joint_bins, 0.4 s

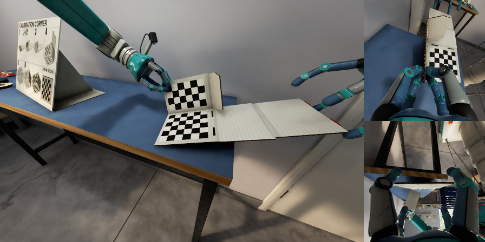R joints 29 77 -32 117 109 -60 -95, 391 -262 926, 8 66 -75, -64 61 47, 112, tips 0 -62 124, 63 0 123, 0 63 123, -63 0 123. L joints 97 26 -141 53 -145 -70 29, 535 69 907, -25 -82 -52, -55 -32 77, 1, tips 0 8 121, 6 0 123, 0 -6 122, -9 0 122. Torso joints 431. Base. Head 3 36. Camera 164 4 1040, 81 4 -58, 5 -100 0

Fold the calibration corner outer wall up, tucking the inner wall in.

145 107 116 134 109 135 157 226 128 128 128 128 128 128 128 128 128 128 128 128 133 126 125 130 126 130 132 0 128 128 128 128 128 128 128 128 127 128 128 128 127 128 128 128 128 128
